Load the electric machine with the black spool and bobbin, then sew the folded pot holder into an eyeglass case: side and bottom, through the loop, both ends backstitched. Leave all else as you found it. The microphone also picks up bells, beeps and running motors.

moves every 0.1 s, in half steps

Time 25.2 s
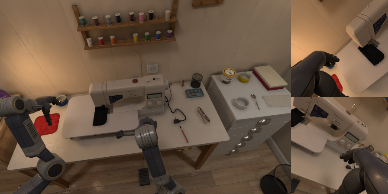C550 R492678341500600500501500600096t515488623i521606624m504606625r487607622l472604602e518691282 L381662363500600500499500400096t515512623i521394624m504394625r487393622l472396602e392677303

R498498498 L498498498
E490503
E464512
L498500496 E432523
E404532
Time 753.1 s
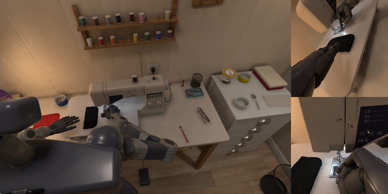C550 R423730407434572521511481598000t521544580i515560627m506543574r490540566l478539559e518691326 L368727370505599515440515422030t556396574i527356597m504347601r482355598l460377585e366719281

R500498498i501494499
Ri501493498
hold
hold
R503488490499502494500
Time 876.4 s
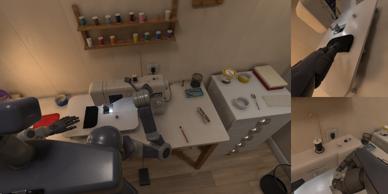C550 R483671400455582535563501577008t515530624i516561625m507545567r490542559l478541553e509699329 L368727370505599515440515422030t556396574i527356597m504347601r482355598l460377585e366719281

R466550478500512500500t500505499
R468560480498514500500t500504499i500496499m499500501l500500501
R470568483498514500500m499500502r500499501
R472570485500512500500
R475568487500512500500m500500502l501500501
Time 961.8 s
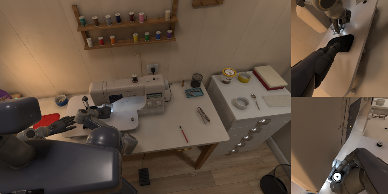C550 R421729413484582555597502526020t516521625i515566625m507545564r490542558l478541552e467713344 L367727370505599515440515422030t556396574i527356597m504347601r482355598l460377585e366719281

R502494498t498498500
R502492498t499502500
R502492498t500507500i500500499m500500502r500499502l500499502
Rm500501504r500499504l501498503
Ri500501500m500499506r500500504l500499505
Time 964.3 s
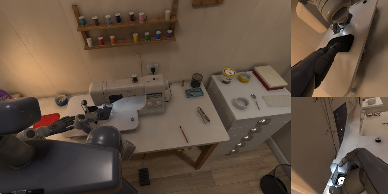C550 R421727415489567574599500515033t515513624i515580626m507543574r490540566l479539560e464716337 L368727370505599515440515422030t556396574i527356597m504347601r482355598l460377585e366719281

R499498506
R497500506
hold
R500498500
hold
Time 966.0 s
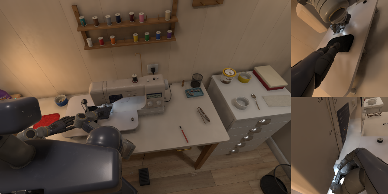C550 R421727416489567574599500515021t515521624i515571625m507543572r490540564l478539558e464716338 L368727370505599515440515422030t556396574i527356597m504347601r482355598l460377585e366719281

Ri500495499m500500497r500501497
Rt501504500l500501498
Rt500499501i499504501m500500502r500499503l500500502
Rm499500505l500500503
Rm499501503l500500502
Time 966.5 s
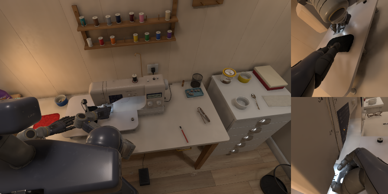C550 R421727416488567574599500515018t515523624i515570626m507543572r490540564l479539558e464716338 L368727370505599515440515422030t556396574i527356597m504347601r482355598l460377585e366719281

Ri500501500m500501502r500500502l500500502
Rr500501501
Rm500500501
hold
Rt500506500i500494500
R500498496498500500500
R500498496494500499500t500506500i500494500
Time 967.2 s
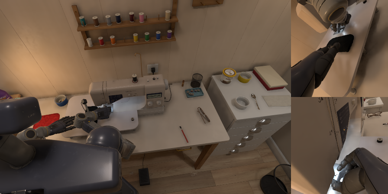C550 R421727416489568573599500515012t515528625i515566626m506543574r490540566l479539560e464716338 L368727370505599515440515422030t556396574i527356597m504347601r482355598l460377585e366719281

R500498496494500499500t500505500i500494500
R501498494492500499500t500505500i500495500
R501498492492500499500t500504499i501495499l500500499
R501500492490500499500t500502500i500499500
R501500494490500499500
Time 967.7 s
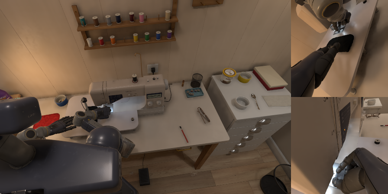C550 R421727415489573567599501515004t515533624i516560626m506544574r490540566l479539559e463715340 L368727370505599515440515422030t556396574i527356597m504347601r482355598l460377585e366719281

R501500494490500499500
R501500492490500499500
R501500490492500499500
R501500490492500499500
R501500492492500499500
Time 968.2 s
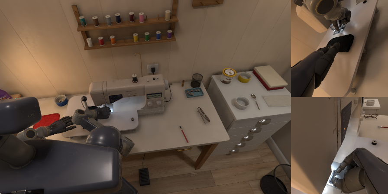C550 R422727413490579561599501515004t515533625i515561626m506544574r490540566l479539559e462715342 L368727370505599515440515422030t556396574i527356597m504347601r482355598l460377585e366719281

R501500494494500499500
R500502496496500500500
R500502496
R500502498
R500502498
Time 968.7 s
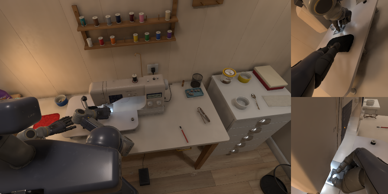C550 R422728412490581558599501515004t515533625i515561626m506544574r490540566l479539559e462715342 L368727370505599515440515422030t556396574i527356597m504347601r482355598l460377585e366719281

R500502498
R502502498
R502502498
R500502498
R500504498
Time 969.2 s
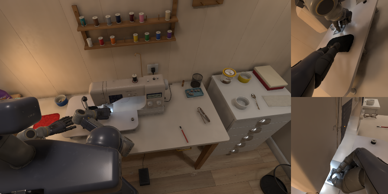C550 R422729412490580559599501515004t515533625i515561626m506544574r490540566l479539559e462715341 L368727370505599515440515422030t556396574i527356597m504347601r482355598l460377585e366719281

hold
R500504498498500500500
Ri500499499
R500500498500500500500t499500499
hold
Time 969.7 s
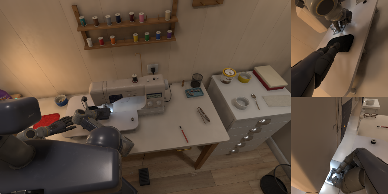C550 R422729412490581558599501515003t516534624i516559625m506544574r490540566l479539559e462715341 L367727370505599515440515422030t556396574i527356597m504347601r482355598l460377585e366719281

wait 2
R500498498t498500500
Ri500501501
R500494496 L502500500
R501484488t499500501 L506500505
R506474481504498500500t501500501 L509500507500502500500
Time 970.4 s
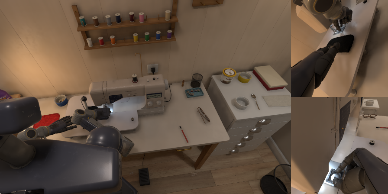C550 R422727411490581558599501515004t514533624i516561626m506544574r490540566l479539559e462715341 L368727370505599515440515422030t556396574i527356597m504347601r482355598l460377585e365720281

R513474477510494503500 L509500509500504500500
R523478474513492506500t501500500 L511502511
R531480471517492506500 L513502511500504500500
R535480472519492506500 L515504512
R533480473519490506500 L515504514502504500500
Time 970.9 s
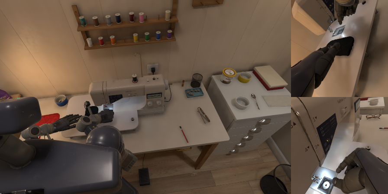C550 R429720404481571568597503523004t515533625i516560626m506544574r490540566l479539559e466720324 L372728374506599515437515424030t556396574i527356597m504347601r482355598l460377585e362721284

R531480477521490506500 L515504514502504500500
R528480483525490507500 L514506516500504500500
R526480485525488507500 L514508516500504500500
R526484487525488507500 L514510516
R523488489525490507500 L514510516502502500500
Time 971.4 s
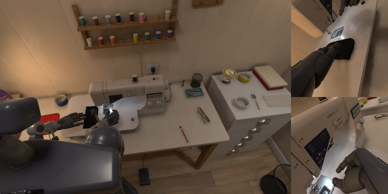C550 R435715401470555578594504534004t515533625i516560626m506544574r490540566l479539559e454718285 L375730378506599515435515426030t556396574i527356597m504347601r482355598l460377585e358721288

R521488490525490507500 L515512514500504500500
R519490490523490507500 L513512513
R515492492521490506500 L511514511502502498500
R513492495519490506500 L511514509
R510492497517492506500 L511512507500502500500
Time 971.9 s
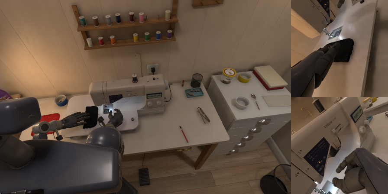C550 R440712399458534584590502544004t515533625i516560626m506544574r490540566l479539559e451710270 L379734383507599515433516428030t556396574i527356597m504347601r482355598l460377585e357721289

R506494497515494506500 L509510507
R504496498514494504500 L507510507
R504496498512494503500 L505508507502502500500
R502498498
hold
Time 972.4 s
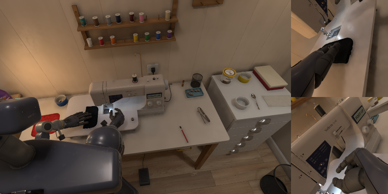C550 R441711399453525585588500548004t515533625i516560626m506544574r490540566l479539559e449707266 L380736384507599515432516429030t556396574i527356597m504347601r482355598l460377585e356722291

hold
Rt501500500i500502500
Rt520509498i499518501m500498508r500500502l500500501
Rt541525489i500546496m498515537r499502524l501498508
Rt546541473i504566482m497563549r496535552l495512535
Rt528551461i510558473m498605518r493589538l485551542
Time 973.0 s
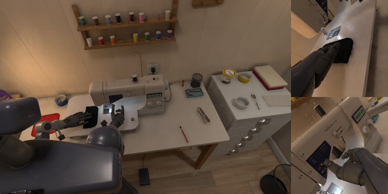C550 R441710399453525585588500548014t556556614i516607622m504562616r489545596l480538574e449707266 L380736384507599515432516429030t556396574i527356597m504347601r482355598l460377585e356722291

Rt498549459i508531480m500587491r494594507l479576519
Rt490529475i507512490r497564479l484564492
Rt493510492i503504497m501510491r500515491l494525489
Rt498497503i497488511m500493505l500507495
Rt496484511i491456526m499446519r501467516l502491506
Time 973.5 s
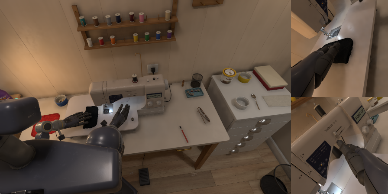C550 R441710399453525585588500548027t560601577i525637604m504647608r483636606l458614593e449707266 L380736384507599515432516429030t556396574i527356597m504347601r482355598l460377585e356722291

Rt486471512i491426524m501406496r504422503l509456511
Rt473461505i496428510m502414461r506413469l517428486
Rt466459492i501457499m502454455r506443447l515441462
Rt471460493i501482497l514474462
Rt472460492m501498494l504497480
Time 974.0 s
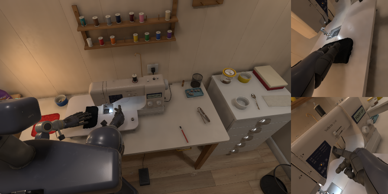C550 R441710399453525585588500548000t551587591i515560627m506543580r490540568l478539565e449707266 L380736384507599515432516429030t556396574i527356597m504347601r482355598l460377585e356722291

Rt471459490i501492498m500499498r500500496l501499494
R500500500t471459490i501492498m500499498l500500496
R499498506t473461491m500499498l500500498
R499496512t486457485i501495499m500500498l500500499 L500500498
R496496518t489471496i501495499m500500498
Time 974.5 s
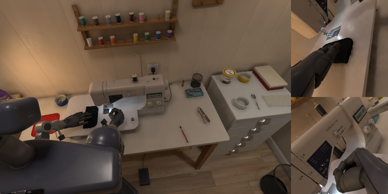C550 R440710401453525585588500548000t528552583i517552626m506543577r490540566l478539560e450709268 L380736384507599515432516429030t556396574i527356597m504347601r482355598l460377585e356722291

R496496520t494490498m500501497 L500502498
R498498522t498498498
R497496524t499498499i500498500 L500502498
R497496524t499498499i500498499 L502502498
R498498520502500500500t498498499
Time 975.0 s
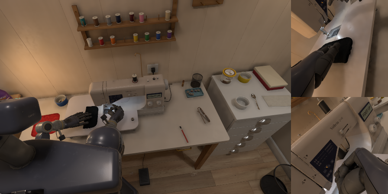C550 R439710408453525585588500548000t523545580i517547624m506543574r490540566l478538560e453714276 L380737384507599515432516429030t556396574i527356597m504347601r482355598l460377585e356722290

R498496516
R499496512t499500500 L500500498
Rt499500500
hold
R500498498
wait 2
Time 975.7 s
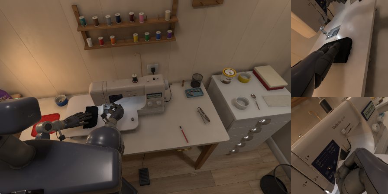C550 R439709410453524585588500548000t521544580i518546624m506543574r490540566l478538560e453715280 L380737384507599515432516429030t556396574i527356597m504347601r482355598l460377585e356722290

Ri500502501 L500502498
L500504498
L498504498
L498504498
L500506498m500500501
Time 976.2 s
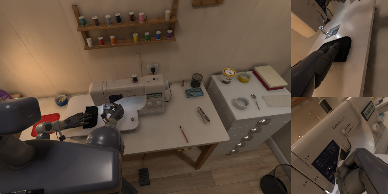C550 R439709410453524585588500548000t521544580i518547624m506543574r490540566l478538560e453715280 L380738384507599516432516429030t556396574i527356597m504346601r482355598l460377585e356721289

hold
Li500500499
L500502500
Li500501500m500502503
Lm500503503
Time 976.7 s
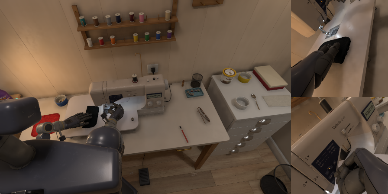C550 R439709410453524585588500548000t521544580i518547624m506543574r490540566l478538560e453715280 L380739385507598516432516429031t556396574i527356596m505345600r482355598l460377585e357721289

Li500501501
hold
Lm500504504
Li501500501
L500502498
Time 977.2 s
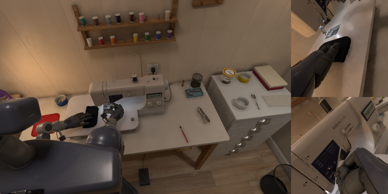C550 R439709410453524585588500548000t521544580i518547624m506543574r490540566l478538560e453715280 L380739385507598516432517429030t556396574i527356596m504346600r482355598l460377585e357721289

L500504498m500504505
L504504496i500501501
L506504497498498502500
L510504499
L510504499m500505506
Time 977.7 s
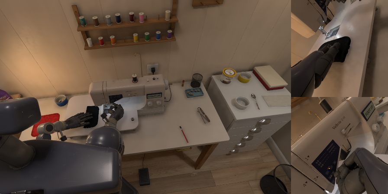C550 R439709410453524585588500548000t521544580i518547624m506543574r490540566l478538560e453715280 L382739385508598517433517428030t556396574i527356597m504346601r482355598l460377585e357721289

L510504499
L510504497i500501502
L512506497496498502500
L514504498m501506506
L514504500i500500499
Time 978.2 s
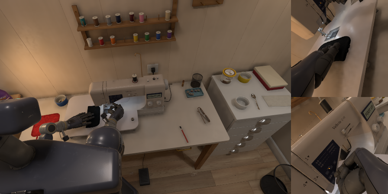C550 R439709410453524585588500548000t521544580i518547624m506543574r490540566l478538560e453715280 L385739385508598516434517427030t556396574i527357597m503346601r482355598l460377585e357721289

L514506500498500504500
L514506498498498504500
L516506498i500500499m502506506
L518506498i501500498
L518506498496498504500
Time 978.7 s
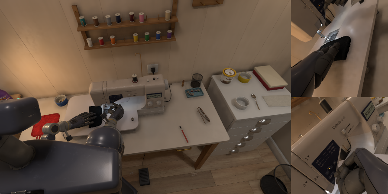C550 R439709410453524585588500548000t521544580i518547624m506543574r490540566l478538560e453715280 L388739385508598517435518427029t556396574i527357598m503347602r482355598l460377585e356721289

L516506498i501499497m503505506
L516506498i500498496
L518506498496500504500i500497494
L516506498496498504500i500497494
L514506500i500496492
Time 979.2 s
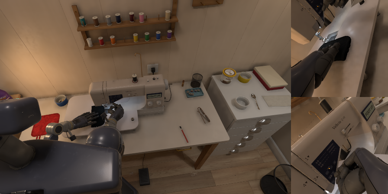C550 R439709410453524585588500548000t521544580i518547624m506543574r490540566l478538560e453715280 L393739385507598517436518425030t556396574i527356597m505346601r482355598l460377585e355721289

L514504498i501495491
L514504498i500499498
L514506498498498502500i500502503
L512506497i500502504
L512506497i499503505m501506507
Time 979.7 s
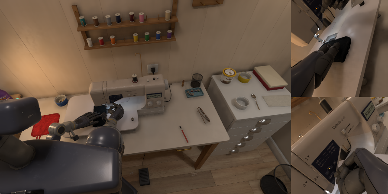C550 R439709410453524585588500548000t521544580i518547624m506543574r490540566l478538560e453715280 L396739386507598518437518424031t556396574i527354594m505346602r482355598l460377585e355722290

L512504499496500504500
L510506497m500507507
L508506497i500501500
L508506497496500502500i500501500
hold
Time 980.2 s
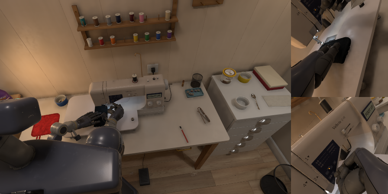C550 R439709410453524585588500548000t521544580i518547624m506543574r490540566l478538560e453715280 L399739386507598517438518424029t556396574i526357597m504347602r482355598l460377585e354722291

L502506498496500504500
L502506498
hold
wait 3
L498506498496502504500
L498506500496504504500
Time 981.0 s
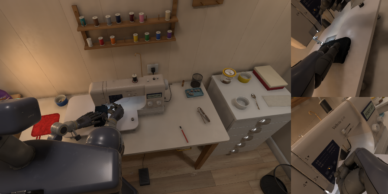C550 R439709410453524585588500548000t521544580i518547624m506543574r490540566l478538560e453715280 L399739386507598517437518424029t556396574i526357596m504347602r482355598l460377585e354722292

L498506500m502506507
L498506500496504502500
L498506500
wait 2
L498506498
L498506498496502504500m500506506
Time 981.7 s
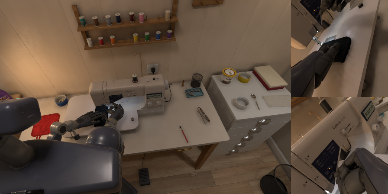C550 R439709410453524585588500548000t521544580i518547624m506543574r490540566l478538560e453715280 L398739387508598517436518426029t556396574i526357596m505346602r482355598l460377585e353722292

L498506500
hold
L496506498
L496506498496502504500m499507507
L496506500
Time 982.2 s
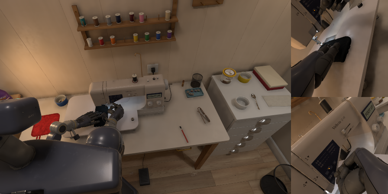C550 R439709410453524585588500548000t521544580i518547624m506543574r490540566l478538560e453715280 L398739387507598517435518426030t556396574i526357596m505346601r482355598l460377585e353722293

hold
L498506498
Lm498507508
hold
Li501500501
R500498500 Lm498508508
R500500502 Li500500501
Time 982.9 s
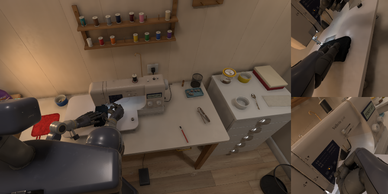C550 R439709411453524585588500548000t521544580i518547624m506543574r490540566l478538560e453715280 L398739387507598517434518427030t556396574i527356597m505346601r482355598l460377585e353722293

R498500504
hold
R500500502 Li500499498
R500500502
R500500502
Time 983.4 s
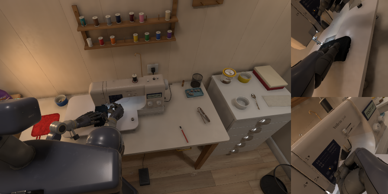C550 R439709412453524585588500548000t521544580i518547624m506543574r490540566l478538560e454716281 L398739387507598517434518427029t556396574i527357597m504347602r482355598l460377585e353722293

R500500502
R500500502 Li500499497m499508508
R500500502 Li500499497
R500500504 Li500499496
Ri499501500 Li500498496
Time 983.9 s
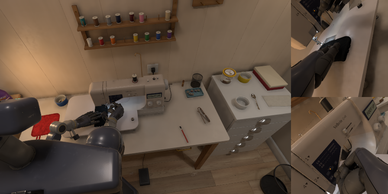C550 R439709412453524585588500548000t521544580i518546624m506543574r490540566l478538560e454716282 L398739387507598517434518427030t556396574i527356596m504347602r482355598l460377585e353722293

R500500504 Li500498496
R500500500 L500500500500500500500i500500501
hold
Li500502503
Lm500505506
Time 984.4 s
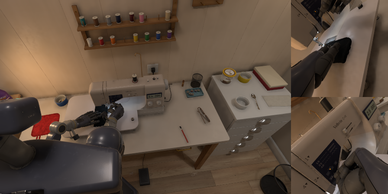C550 R439709412453524585588500548000t521544580i518545624m506543574r490540566l478538560e454716282 L398738387508598518434519427029t556396574i527356596m504349604r482355598l460377585e353722292

Ri499504501 Lm500504505
hold
R498498496 Lm500504504
R499498488i499505502
R502500484i499504501 Lm500503503
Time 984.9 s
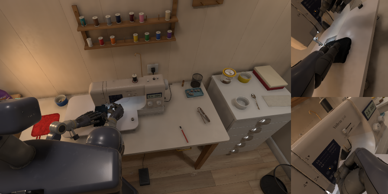C550 R439709411453524585588500548000t521544580i517547624m506543574r490540566l478538560e454716281 L398738387508598518434519427029t556396574i527356597m504348604r482355598l460377585e353722292

Ri500502501
R500498496 Lm501503503
Ri500501500 Lm501503503
Lm501503503
hold
Ri500499500 Lm501502502
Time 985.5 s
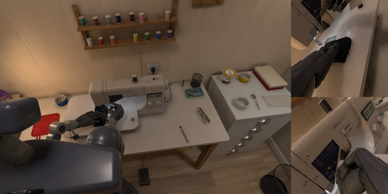C550 R439709410453524585588500548000t521544580i517548624m506543574r490540566l478538560e453715279 L398739387508598518435519427029t556396574i527356597m504348603r482355598l460377585e353722293

R500500498i500498500 L500498498
R498500498i500499500 L500494498
R496500498i500501500 L500490498
R494500497 L500486498
R492500495 L500482496m500499500
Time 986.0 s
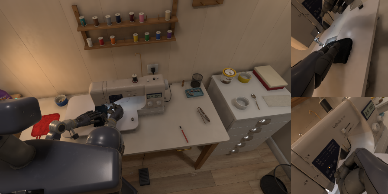C550 R438709410453524585588500548000t521544580i518546624m506543574r490540566l478538560e453715279 L398737387508598517434518427028t556396574i527357597m505349605r482355598l460377585e352722294

R492500495i500502501 L500482498m499498498
R492498497i500502501 L500484498m499498498
R492498497 L498486496
R492500497 L497486494m500501500
R494500497 L497488494m500500499
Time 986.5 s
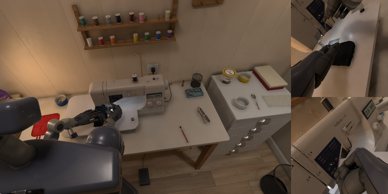C550 R436710410453524585588500548000t521544580i518548625m506543574r490540566l478538560e453715279 L397733386507598517434518427028t556396574i527357597m504349605r482355598l460377585e352722296

R496498498 L496492496m500501500
Lm500496494
hold
hold
R500498504
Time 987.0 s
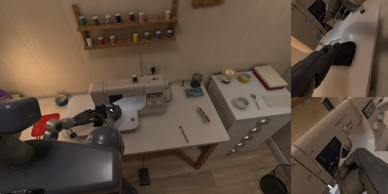C550 R436709410453524585588500548000t521544580i518548625m506543574r490540566l478538560e453715279 L397732386507598517434518427028t556396574i527357597m504350607r482355598l460377585e352722296

R499498510
R499500512
R499502510
R499500506i499501500
R498498502
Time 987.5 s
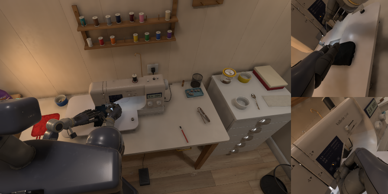C550 R435709412453524585588500548000t521544580i518545624m506543574r490540566l478538560e454717283 L397732386507598517434518427028t556396574i527356597m504350606r482355598l460377585e352722296

R499498494
R501498488i499503501
hold
hold
hold
